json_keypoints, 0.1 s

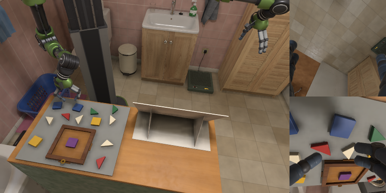R 350 -207 92, 32 4 -95, 24 96 12, 48, tips 0 -33 132, 12 33 133, -12 33 133. L 545 752 387, 10 11 -99, -99 0 -10, 126, tips 0 75 145, 12 -74 147, -12 -74 147. Base. Camera 1108 -76 897, -60 26 -75, 36 93 3
{"right": {"points": [312.1, -211.4, 205.9, 342.0, -239.8, 88.1, 358.0, -174.0, 96.1], "thumb": [0.0, -32.7, 131.6], "index": [11.5, 32.6, 133.1], "middle": [-11.5, 32.6, 133.1]}, "left": {"points": [532.8, 739.6, 506.0, 472.2, 752.4, 379.8, 617.6, 752.0, 394.6], "thumb": [0.0, 75.2, 145.4], "index": [11.5, -74.1, 146.5], "middle": [-11.5, -74.1, 146.5]}, "base": [0.0, 0.0, 0.000]}

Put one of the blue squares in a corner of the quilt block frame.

{"right": {"points": [309.4, -267.6, 188.5, 317.7, -292.9, 68.2, 331.7, -239.1, 70.8], "thumb": [0.0, -27.2, 129.1], "index": [11.5, 28.2, 132.0], "middle": [-11.5, 28.2, 132.0]}, "left": {"points": [533.1, 739.5, 505.7, 472.5, 752.3, 379.7, 617.9, 751.8, 394.4]}, "base": [0.1, 0.0, 0.001]}
